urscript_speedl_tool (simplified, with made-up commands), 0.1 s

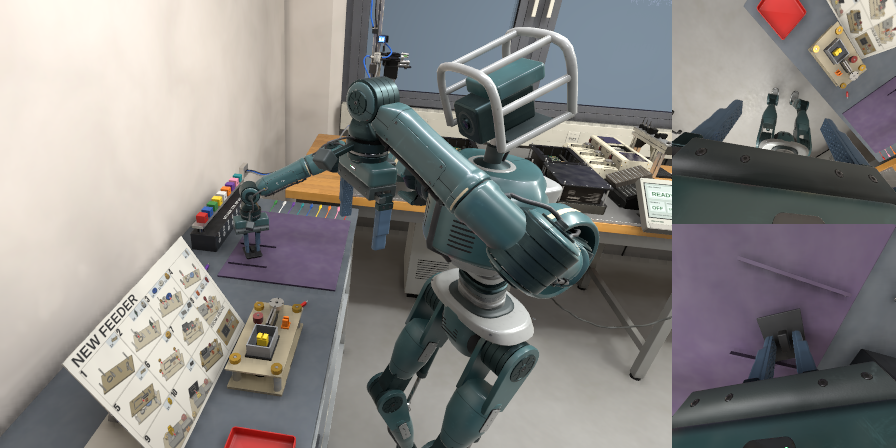R -246 794 1244, 0 100 0, -93 0 -37, 24. L 61 348 633, 0 100 0, -42 0 91, 110. Base. Camera 824, 3 48 88, 100 -5 0

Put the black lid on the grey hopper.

right: speedl(in_tool([0.000, 0.000, 0.000, 0.00, 0.00, 0.00]), a=5)
right: rq_move(254)
left: speedl(in_tool([0.000, 0.000, 0.000, 0.00, 0.00, 0.00]), a=5)
left: rq_move(0)
set_base([0.000, 0.000, 0.00])
